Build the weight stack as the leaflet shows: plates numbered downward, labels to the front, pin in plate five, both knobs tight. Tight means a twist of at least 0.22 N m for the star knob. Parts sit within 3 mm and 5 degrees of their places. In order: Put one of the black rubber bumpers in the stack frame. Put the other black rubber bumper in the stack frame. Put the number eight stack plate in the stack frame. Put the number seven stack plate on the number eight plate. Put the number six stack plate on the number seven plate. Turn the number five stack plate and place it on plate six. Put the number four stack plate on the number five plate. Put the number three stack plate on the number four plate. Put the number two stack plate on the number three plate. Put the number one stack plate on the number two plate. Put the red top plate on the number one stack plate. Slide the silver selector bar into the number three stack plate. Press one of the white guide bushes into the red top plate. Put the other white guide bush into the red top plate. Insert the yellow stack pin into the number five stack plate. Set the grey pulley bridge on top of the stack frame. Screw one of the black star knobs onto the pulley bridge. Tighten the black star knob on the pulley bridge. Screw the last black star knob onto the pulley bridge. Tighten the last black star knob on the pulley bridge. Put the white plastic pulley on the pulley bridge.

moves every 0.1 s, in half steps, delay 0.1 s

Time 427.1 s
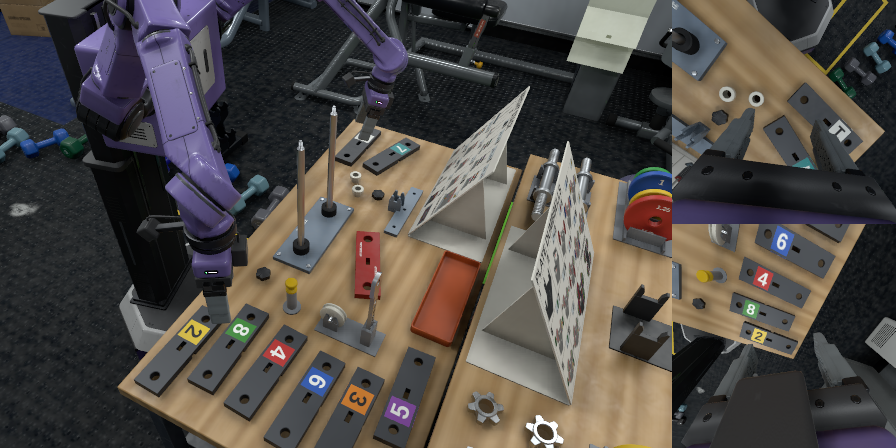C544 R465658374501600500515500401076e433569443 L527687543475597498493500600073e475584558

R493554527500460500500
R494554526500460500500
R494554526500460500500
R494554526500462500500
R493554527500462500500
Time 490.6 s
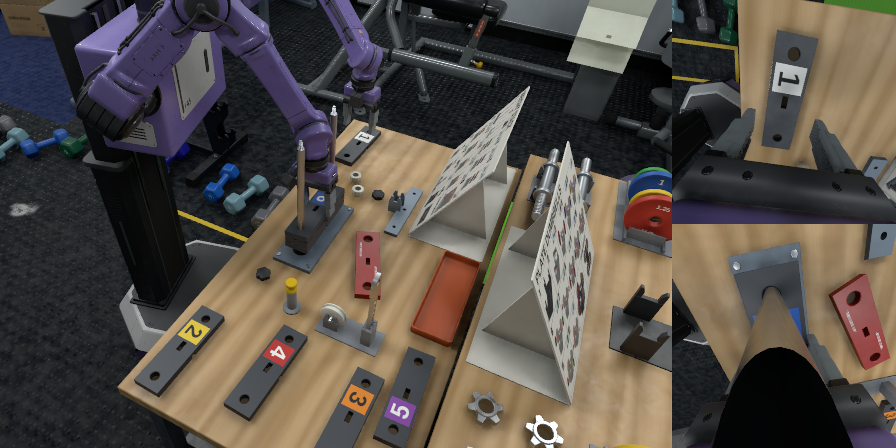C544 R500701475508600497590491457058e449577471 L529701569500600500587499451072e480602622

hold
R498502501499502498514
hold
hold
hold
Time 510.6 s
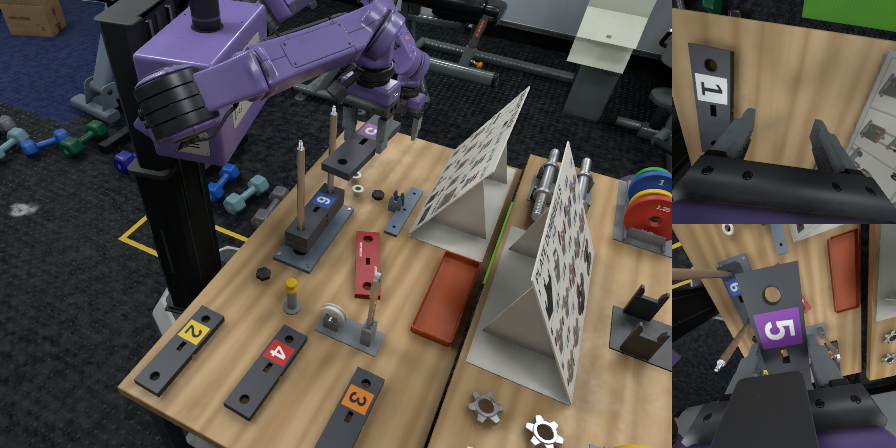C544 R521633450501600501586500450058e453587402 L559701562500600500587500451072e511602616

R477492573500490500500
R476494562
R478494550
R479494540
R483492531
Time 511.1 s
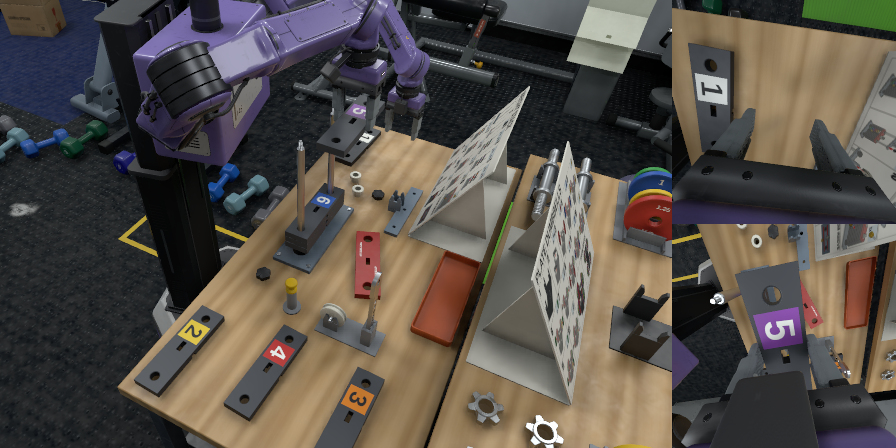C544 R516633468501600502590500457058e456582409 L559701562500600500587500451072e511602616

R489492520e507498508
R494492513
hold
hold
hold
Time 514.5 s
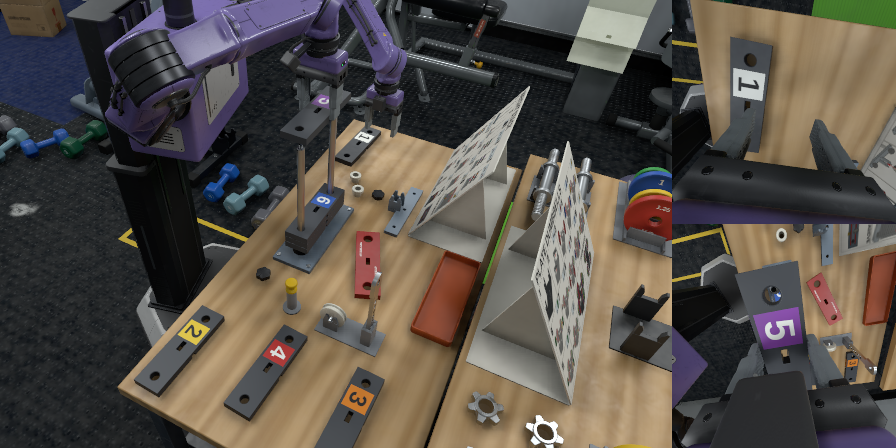C544 R499634474501600501590500457058e441579414 L545701565500600500587500451072e496602619

Re455438554
Re452438562
Re455440570
Re460450567
hold
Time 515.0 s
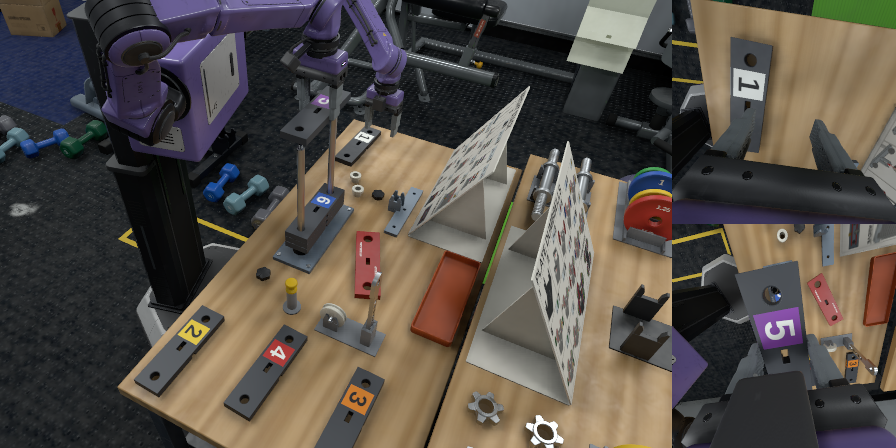C544 R499634475501600502590500457058e431567427 L545701565500600500587500451072e496602619

hold
hold
hold
R498494501
R498494501
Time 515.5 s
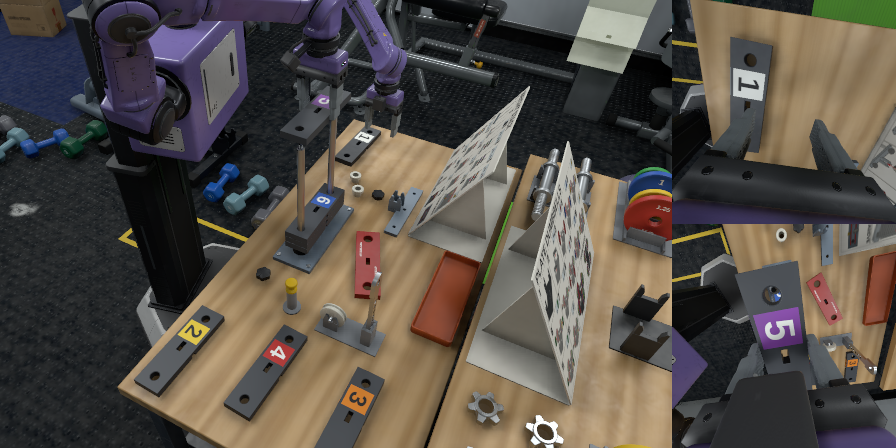C544 R499633474501600501590500457058e430565429 L545701565500600500587500451072e496602619

R499498503e510508490
R501500502498500501500
R501504502e516514484
R500504500
R499506503e516514484
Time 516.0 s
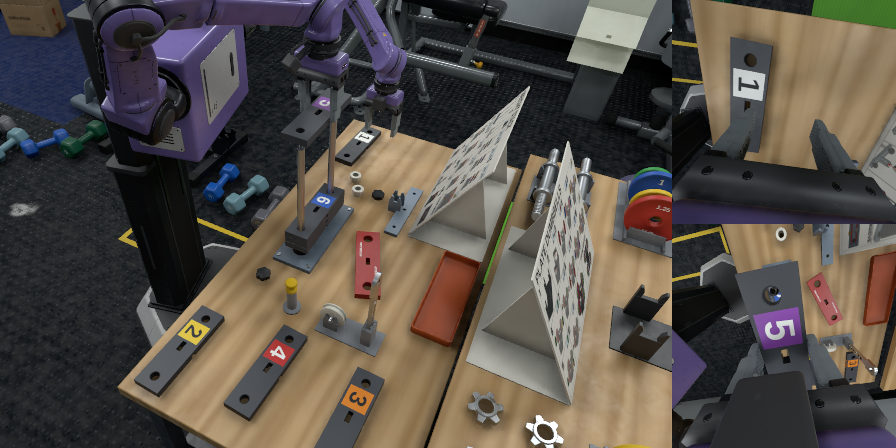C544 R500635475501600501590500457058e433568426 L545701565500600500587500451072e496603619

R499508503
R498510501e516514484
R498510501
R497510499e514514485
R497510502
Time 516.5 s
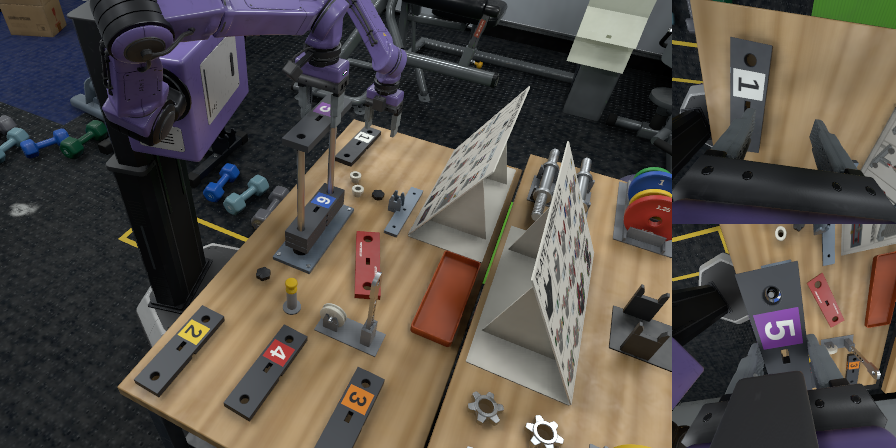C544 R500639475501600501590500457058e436570423 L545701565500600500587500451072e496602619

R497512502
R497510502
R498508501
R500508500e507506496
R497504499
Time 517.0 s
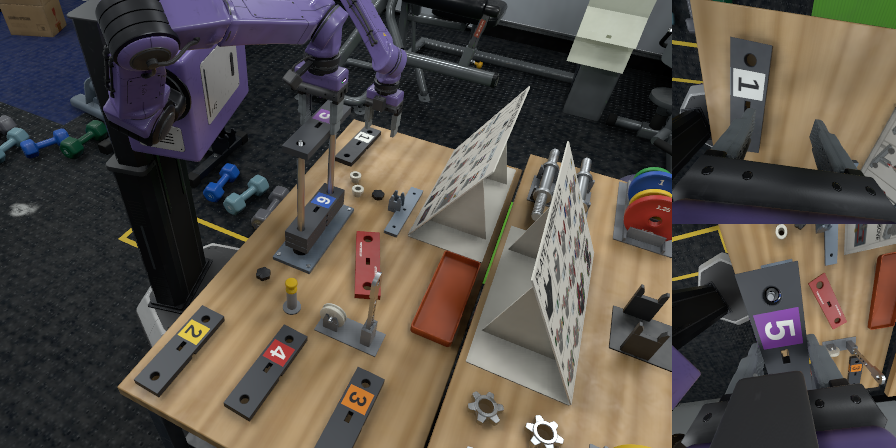C544 R500643475501600501590500457058e437572422 L545701565500600500587499451072e496602619

R497500499
hold
hold
R498492501
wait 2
R498496501
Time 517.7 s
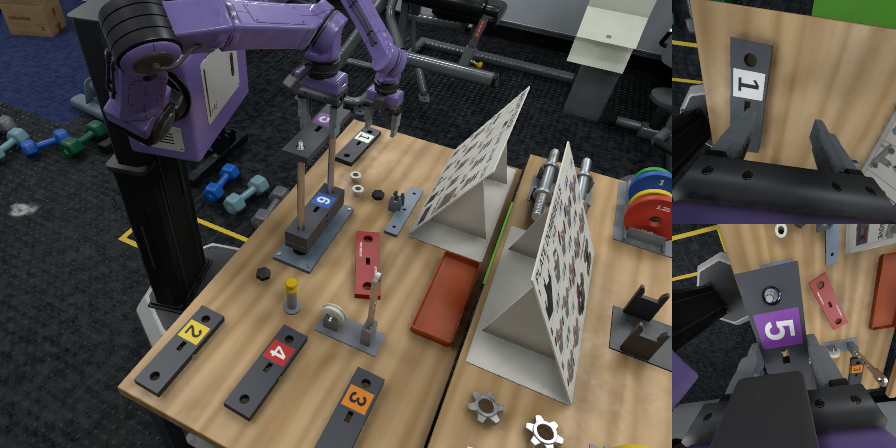C544 R500645475501600501590500457058e438573421 L545701565500600500587500451072e496602619

R498500501497502499500
R498508501496502498500
R499514498495500496500
R499522498497500495500
R499528498497500495500
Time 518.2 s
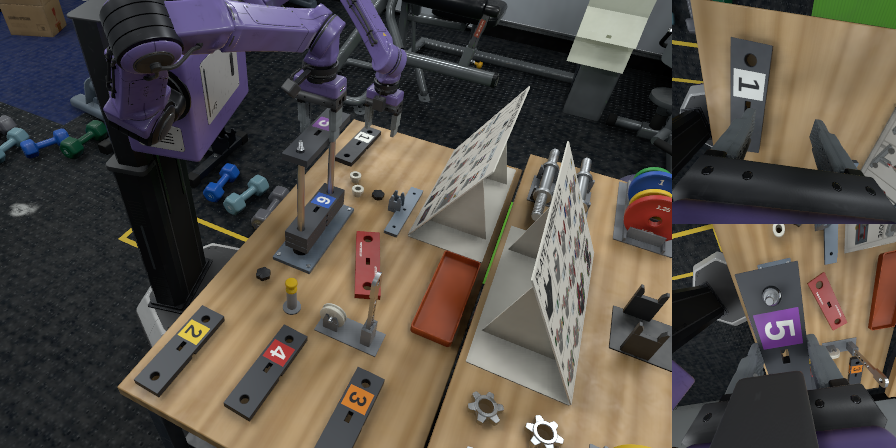C544 R500648475502600499590497457058e438572421 L545701565500600500587499451072e496602619

R499530498497500495500
R499532498495500496500
R499534498495500496500
R497536499495502496500
R499538498
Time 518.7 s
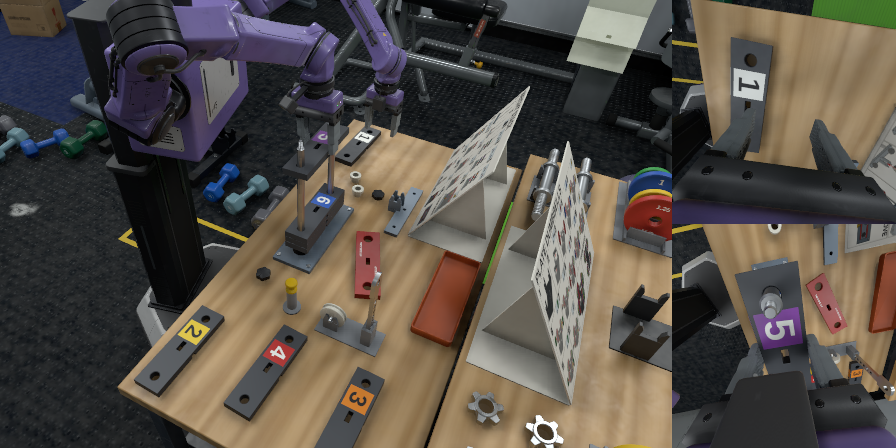C544 R500658475507600497590493457058e441573422 L545701565500600500587499451072e496602619

R500540500e519510501
R498544501499502498500
R498544501
R499546498
R499544498
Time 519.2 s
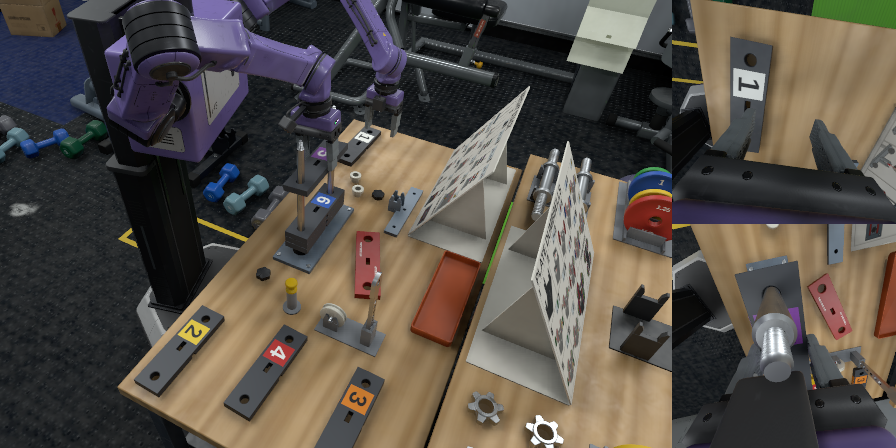C544 R500668475508600496590491457058e444575422 L545701565500600500587499451072e496603619

R499542498
R499534498
R499524498
R499514498
hold
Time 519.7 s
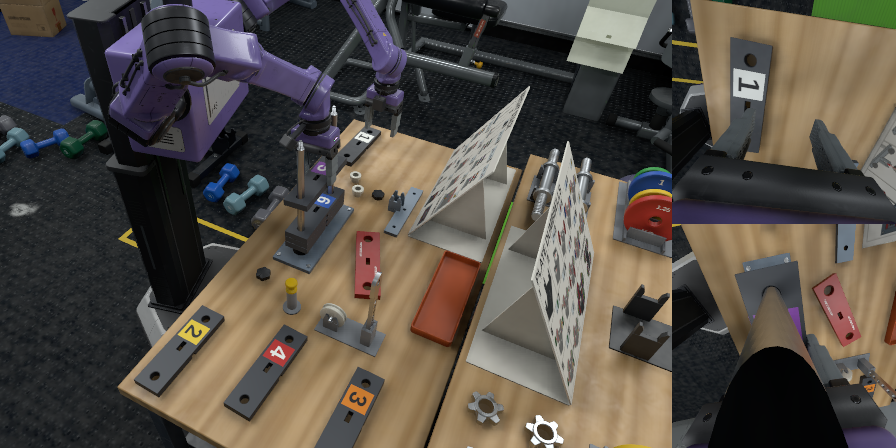C544 R500678475508600497590491457058e450577424 L545701565500600500587499451072e496603619

hold
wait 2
R499498498
R499504498
R499516498
R499526498e521512504
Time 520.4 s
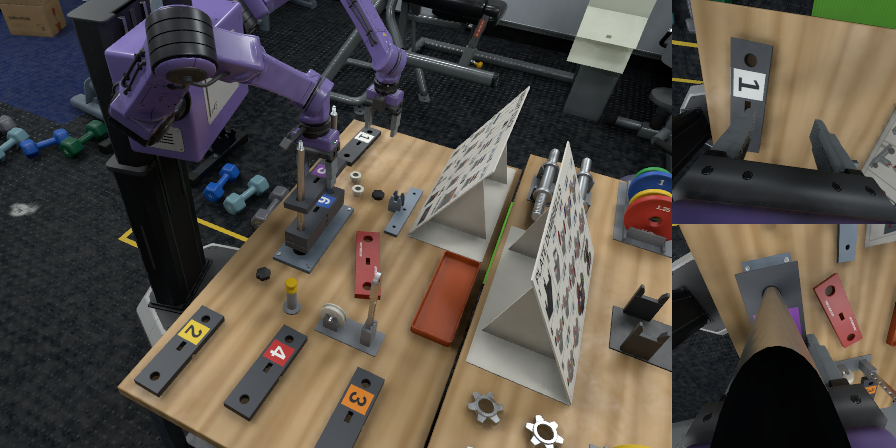C544 R500679475508600497590491457058e451578424 L545701565500600500587499451072e496603619

R500538500
R500546500
R500546500
R500540500
R500530500
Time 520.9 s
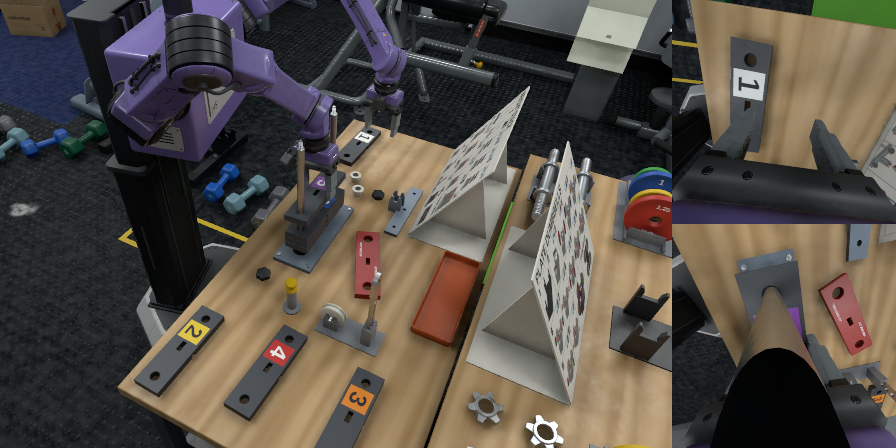C544 R500689475508600496590491457058e457581426 L545701565500600500587499451072e496602619

R500524500
R501514497
R501508497
R502502499
R502498499
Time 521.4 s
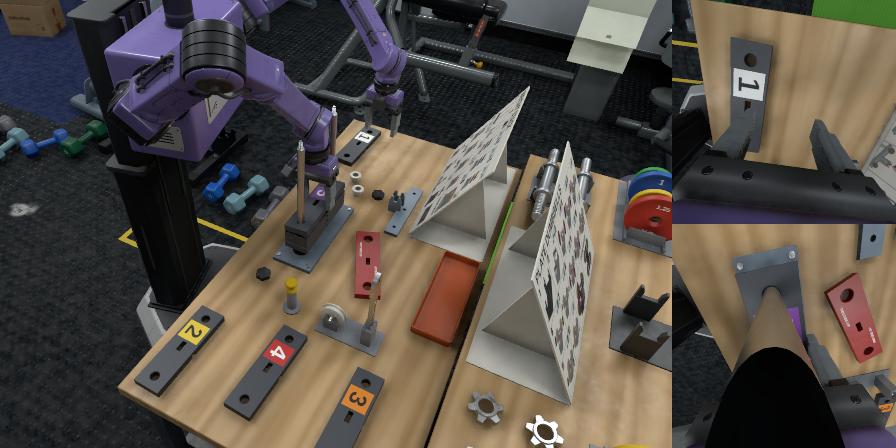C544 R500696475508600497590492457058e461583428 L545701565500600500587499451072e496602619

hold
hold
R502502499499502498514
hold
hold
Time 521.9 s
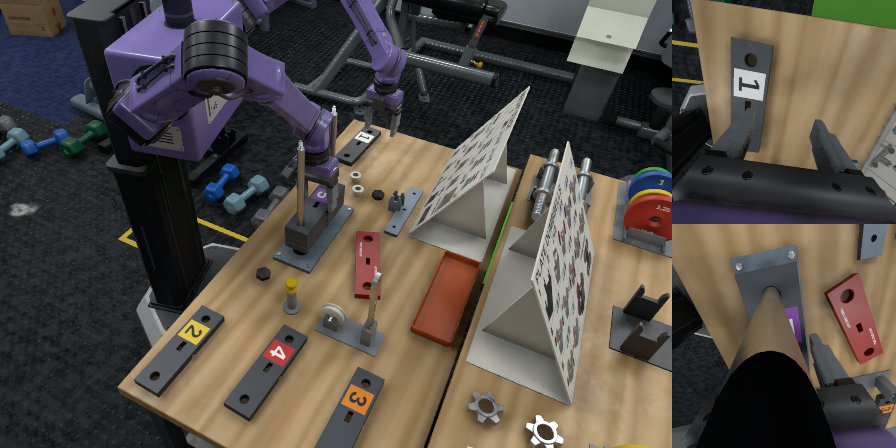C544 R500697475508600497590491457072e461584428 L545701565501600500587499451072e496602619

R497500499
hold
hold
hold
R500494500
R498484501
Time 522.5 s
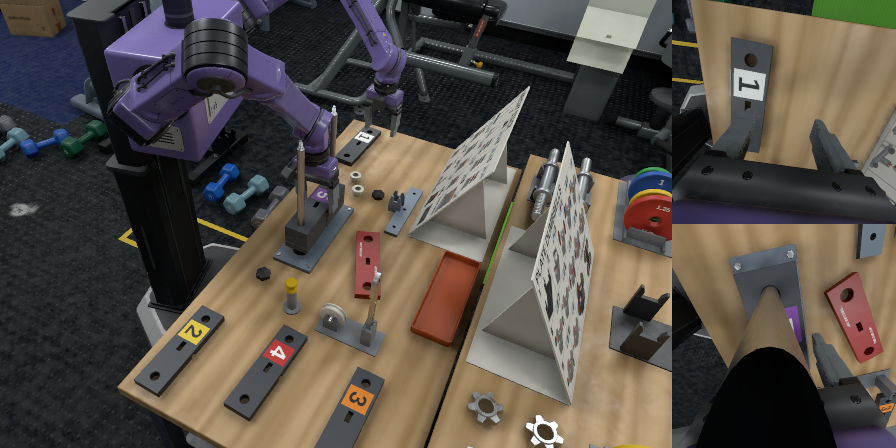C544 R500697475508600496589491456072e461583428 L545701565500600500587499451072e496602619

R498468504
R496452505e471484486
R494430506
R492412507
R491394508e439468482
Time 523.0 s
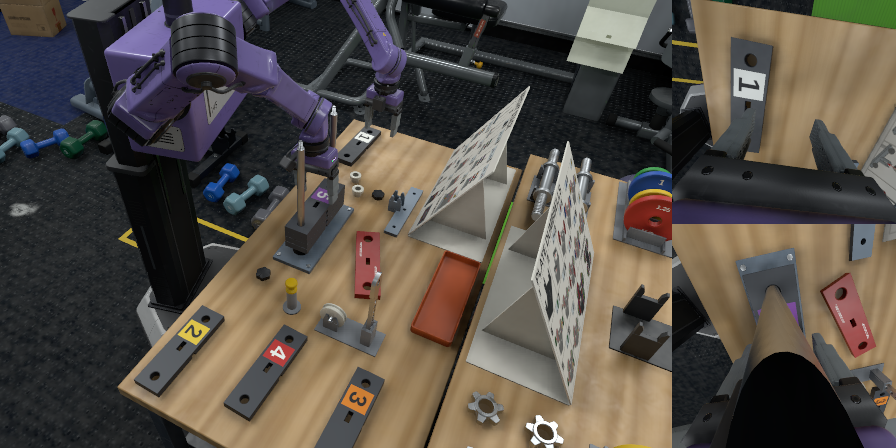C544 R499689475508600496589491456072e456580427 L545701565500600500587499451072e496603619

R491382508
R494374506
R500370500e441476485
R506372494502500503500
R514374488503500505500
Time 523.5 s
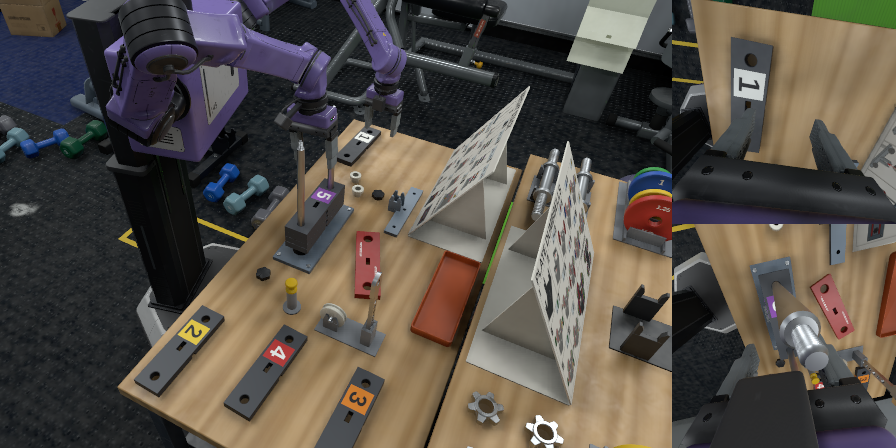C544 R498660476509600496589491456072e440573422 L545701565500600500587499451072e496602619

R521380476505498509500
R524388466504498511500e487506485
R525410447504498511500e497522470
R522434425503500510500
R517464401
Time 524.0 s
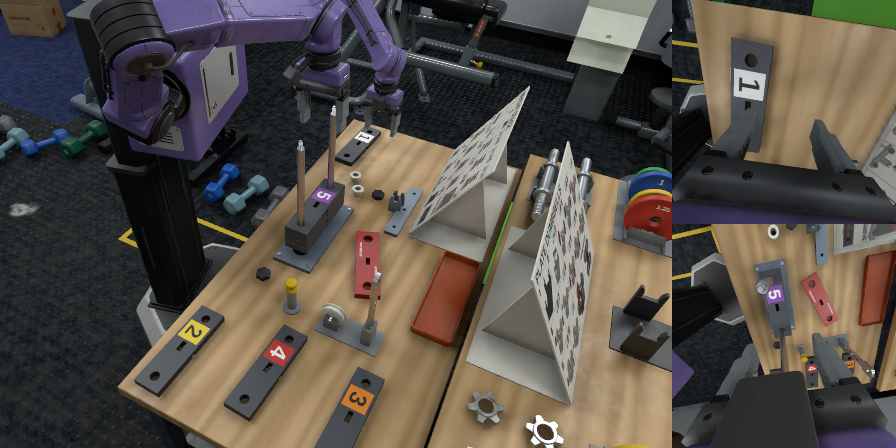C544 R502637471503600500590497457072e436573419 L545701566501600500587499451072e496602619

R511486383e473536449
R508502373
R506514370
R503526372
R496536380
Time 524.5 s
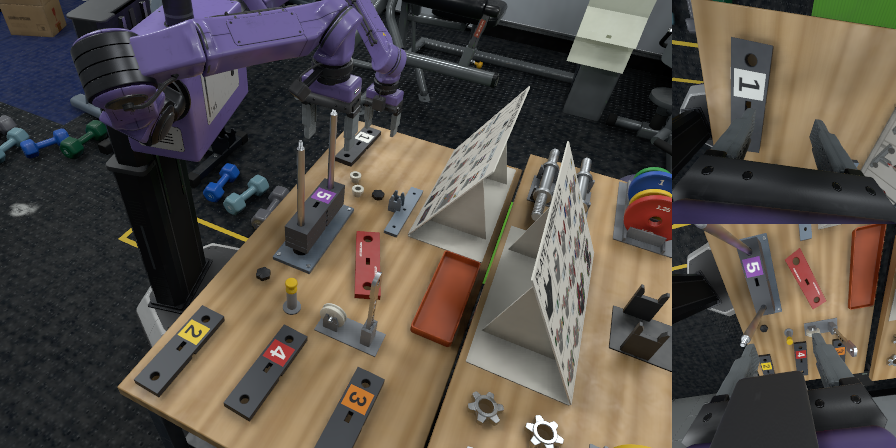C544 R505634443501600501590500457072e429583406 L545701565500600500587499451072e496603619

R484556392e465564446
R474572402498502501500e464584440
R465588410
R461598416500504500500e453602446
R459602420
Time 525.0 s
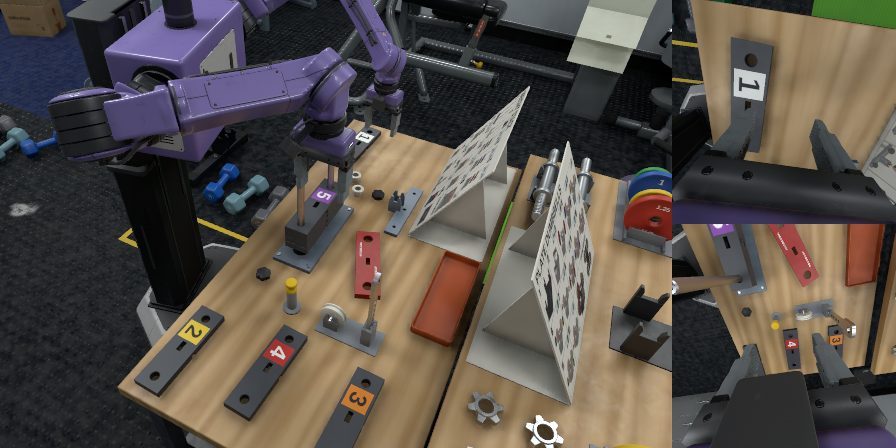C544 R502646423501600501590500456072e422597396 L545701565500600500587499451072e496603619

R460602422
R458602423498502501500e449610476
R458600423
R460600422498504501500
R461598419
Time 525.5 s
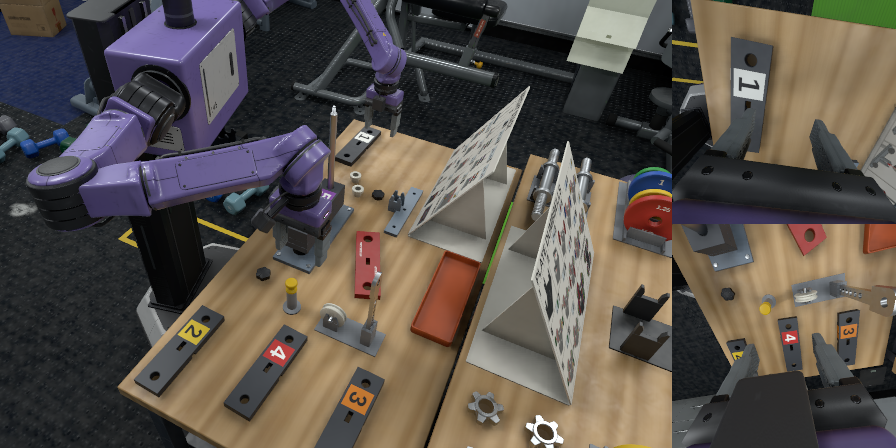C544 R492670403501600502589500455072e409625388 L545701565500600500587499451072e496603619

R460600422498504501500
R461600423
R465598430
R470592439498502501500
R475588452
